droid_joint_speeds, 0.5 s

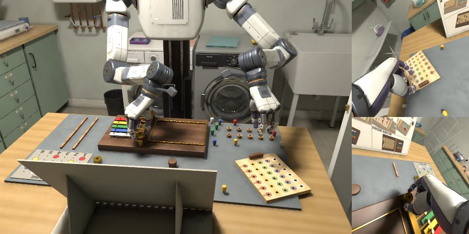R joints 30 1 -45 88 -16 -107 83, 545 -59 935, 0 0 -100, 67 -74 -1, 20, tips 12 22 125, 19 70 126, 7 44 71, -10 41 64, -21 41 57. L joints 24 46 -28 106 22 -81 54, 561 342 988, 0 0 -100, -91 -41 0, 12, tips 11 -26 124, 21 -72 125, 6 -34 78, -12 -67 121, -18 -33 68. Torso joints 840. Base. Camera 1418 181 1490, -87 -11 -48, -12 99 -2

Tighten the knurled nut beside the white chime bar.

[0.00, 0.00, 0.00, 0.00, 0.00, 0.00, 0.00, 1.00, -0.006, 0.032, -0.002, 0.006, -0.032, -0.004, 0.000, 0.000, 0.000, 0.000, 0.000, 0.000, 0.000, 0.000, 0.000, 0.00, 0.00, 0.00, 0.00, 0.00, 0.00, 0.00, 0.88, 0.000, 0.000, 0.000, 0.000, 0.000, 0.000, 0.000, 0.000, 0.000, 0.000, 0.000, 0.000, 0.000, 0.000, 0.000, 0.000, 0.000, 0.000, 0.000]
